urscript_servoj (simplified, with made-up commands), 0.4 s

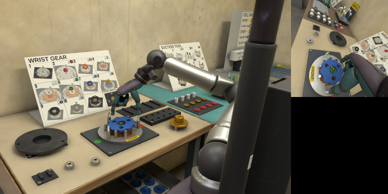R joints 69 70 118 105 -54 73 -8, 455 37 946, -3 3 -100, 57 82 1, 61, tips 15 -6 124, 15 96 125, 6 44 74, -10 40 66, -22 39 59. Torso joints 499. Base. Camera -242 604 1338, 68 -65 -34, -68 -73 5
servoj([1.2029, 1.2257, 2.0615, 1.8305, -0.9486, 1.2792, -0.1398])
rq_move(93)
set_thumb([0.015, -0.006, 0.124])
set_index([0.015, 0.096, 0.125])
set_middle([0.006, 0.044, 0.074])
set_ring([-0.010, 0.040, 0.066])
set_little([-0.022, 0.039, 0.059])
set_torso([0.499])
set_base([0.000, 0.000, 0.0000])

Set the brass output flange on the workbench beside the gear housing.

servoj([1.5816, 1.1407, 2.1465, 2.0145, -1.0214, 1.2015, 0.2187])
rq_move(101)
set_thumb([0.015, -0.003, 0.123])
set_middle([0.006, 0.043, 0.074])
set_ring([-0.010, 0.040, 0.065])
set_little([-0.021, 0.039, 0.058])
set_base([0.000, 0.000, 0.0004])
